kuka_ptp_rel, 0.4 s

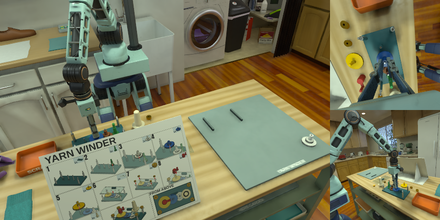R joints 19 33 -8 108 6 39 55, 457 -200 68, 0 0 -100, -100 -8 0, 13. Torso joints 380. Base. Camera 1272 -154 740, -75 25 -61, 36 93 -6

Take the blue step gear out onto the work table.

PTP_REL {A1 -0.10, A2 -0.51, A3 -0.10, A4 -0.06, A5 -0.08, A6 0.55, A7 0.07}
GRIP(8.1)
